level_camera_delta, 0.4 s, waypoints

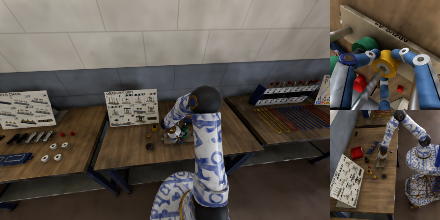R 97 705 472, 35 89 28, -94 34 9, 40, tips 0 -18 146, 16 12 147, -41 21 150. Base. Camera 1621, 0 68 73, 100 0 0

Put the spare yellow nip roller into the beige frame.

R500501501500500500517t500491501i505495499m486508499 B500500500
